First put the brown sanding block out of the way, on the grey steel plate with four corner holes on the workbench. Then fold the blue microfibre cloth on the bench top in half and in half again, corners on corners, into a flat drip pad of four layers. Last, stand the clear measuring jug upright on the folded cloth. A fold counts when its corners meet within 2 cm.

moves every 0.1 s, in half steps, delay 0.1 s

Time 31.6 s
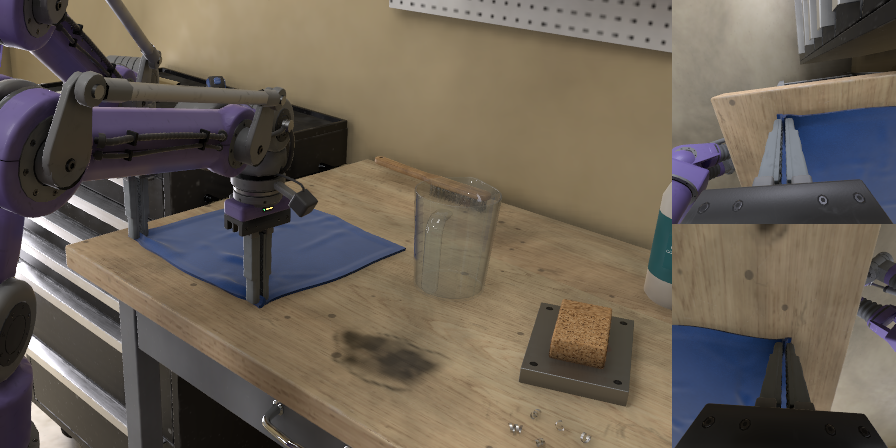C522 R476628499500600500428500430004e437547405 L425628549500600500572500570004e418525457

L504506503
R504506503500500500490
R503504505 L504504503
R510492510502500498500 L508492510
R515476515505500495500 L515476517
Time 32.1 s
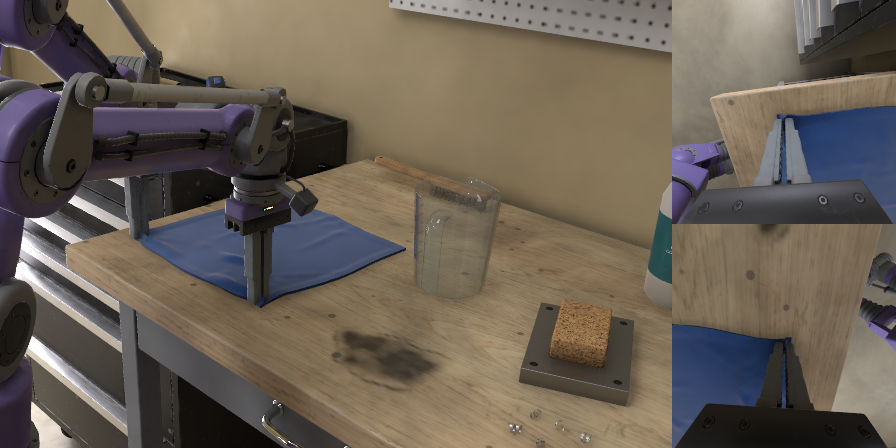C522 R477628500500600500428500430004e437547406 L425628549500600500572500570004e418525457

R519464516505500493500 L519464520
R517460516507500493500 L519460518
R515464515507500495500 L517464516
R513470515505500495500 L516472513
L509486508
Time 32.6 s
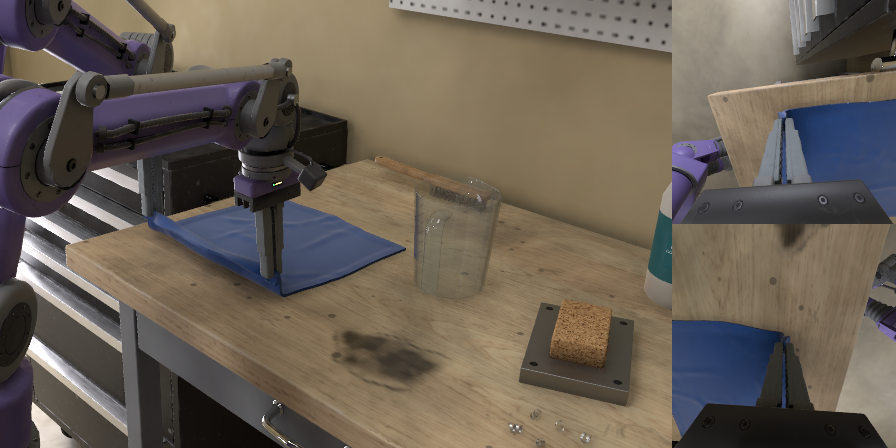C522 R482618504506600506429508430004e437547406 L431618555500600500572500570004e418525457

R502496502 L502496502
hold
hold
hold
R508490510507500493500 L508492510
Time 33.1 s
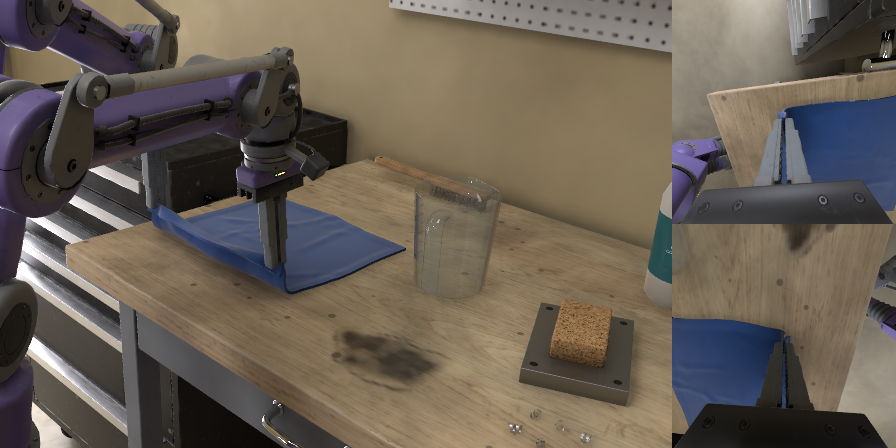C522 R482618505506600506429509430004e437547406 L431618555500600500572500570004e418525457

R518482522513500486500 L516482521
R525476529518500481500 L523476529
R532474535523500478500 L528476532
R535478537525500476500 L534480535
R537484538525500476500 L539484538
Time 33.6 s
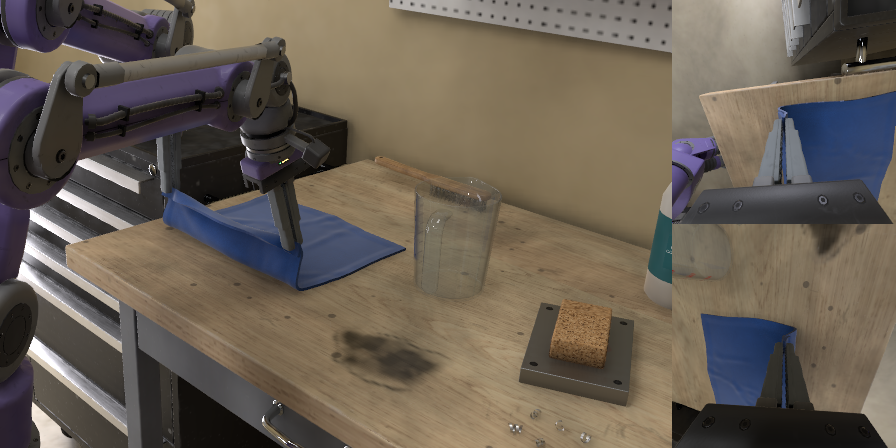C522 R489612513523595523432532434003e435544403 L438612562500600500572500570004e420527463

R537490538523500474500 L541492541
R538496536523500474500 L541500541
R540504536525500474500 L543506539
R542512537525500474500 L543514539
R542520537525500476500 L547522542
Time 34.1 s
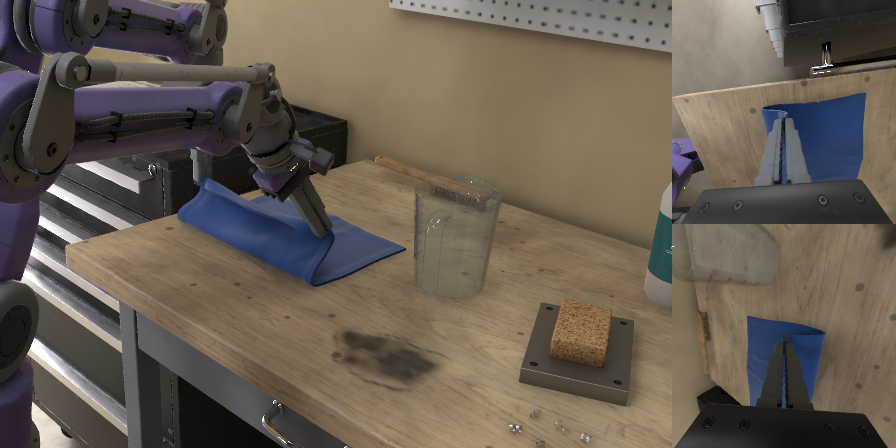C522 R500612523544579542443561445003e435543401 L449612573500600500572500570004e424531474

R544528537525500476500 L548528546
R544530537523500478500 L546532544
R540526534518500481500 L543530539
R537524532511500488500 L540526536
R535524529 L538522534
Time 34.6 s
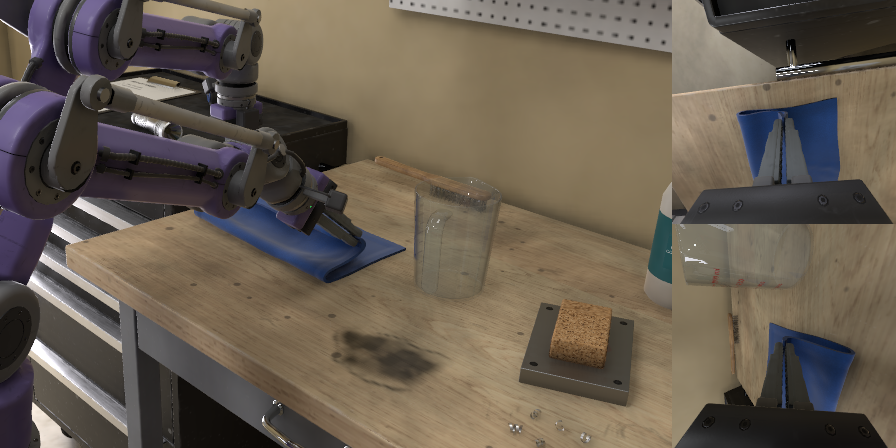C522 R511619532556562555456579457003e438549407 L462620584500600500572500570004e430540487

R533522529 L535520531
R528518524 L532518527
R516510513 L517510516
hold
hold
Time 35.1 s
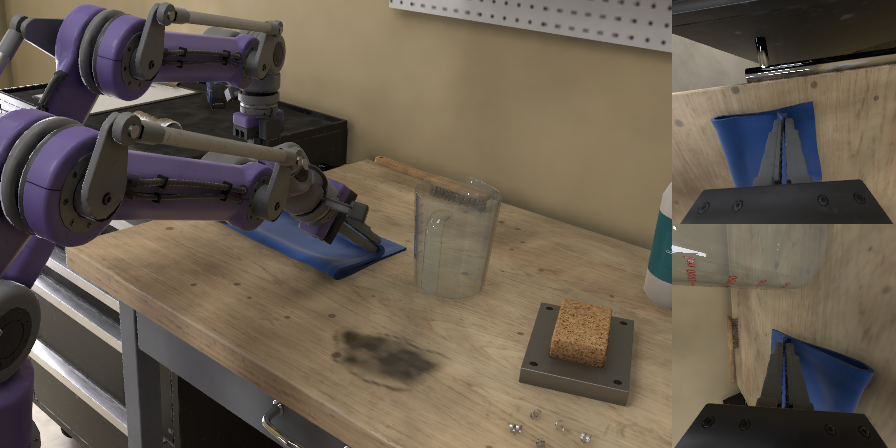C522 R517623537557562555456579457003e441556412 L468624590500600500572500570004e433546493

L500500500
hold
R504500503 L502500502
R509500508 L505500505
R514500513 L508500510
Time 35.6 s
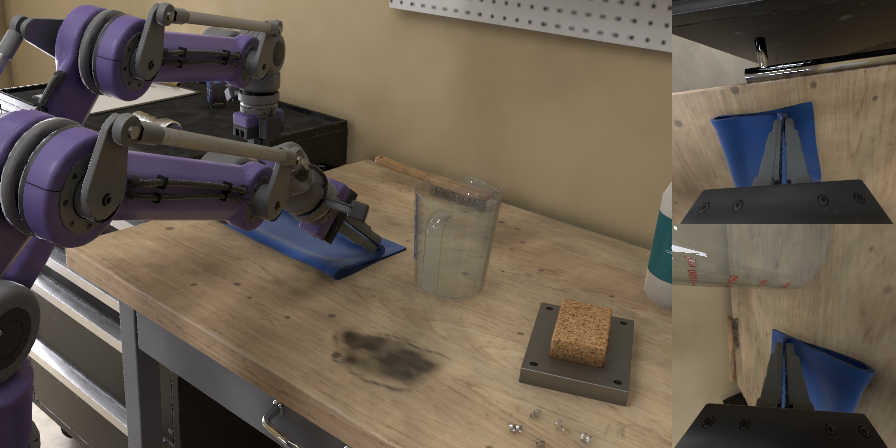C522 R518623538557562555456579457003e442557413 L468624591500600500572500570004e433546494

R513500515 L510500510
R510500512500500500514 L507500507500500500514
hold
hold
hold
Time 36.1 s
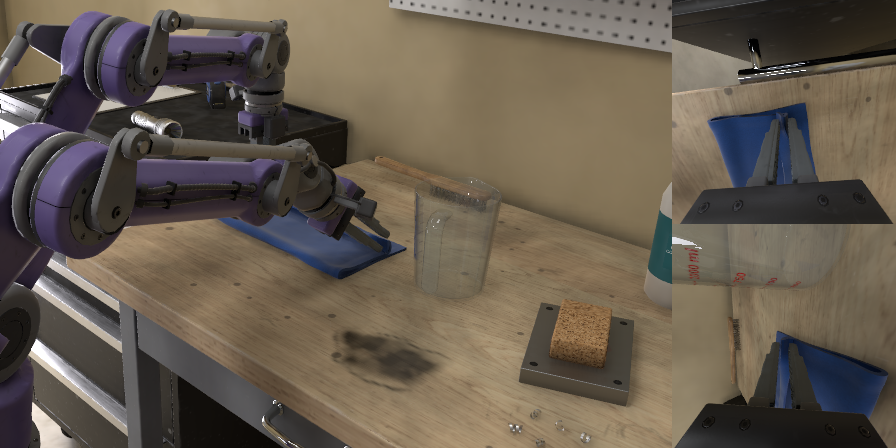C522 R520623540556562555456579457017e443560415 L470624592500600500572500570018e433548496

hold
hold
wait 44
R511494508500500500510 L510496510500500500509
R526482523 L526488525
R532466533500500500515 L533474531500500500514
